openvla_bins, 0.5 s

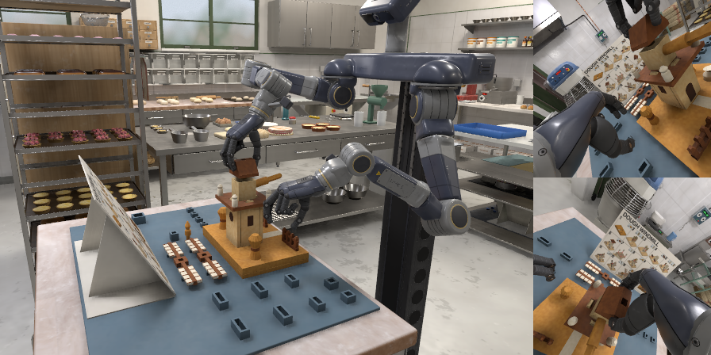R -64 -37 1115, 1 96 28, -88 14 -46, 53, tips 15 13 125, 24 80 126, 7 81 125, -10 43 56, -22 41 51. L 39 107 1007, -32 91 25, 95 29 14, 48, tips 15 -15 124, 24 -78 125, 6 -78 125, -10 -40 66, -21 -39 60. Base. Camera 1448, 1 -96 -28

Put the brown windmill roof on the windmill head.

128 139 131 128 128 128 100 127 127 128 128 128 128 128 128 128 128 128 128 128 128 128 128 128 128 128 128 128 126 128 128 128 128 128 128 128 128 128 128 128 128 128 128 128 128 128 128
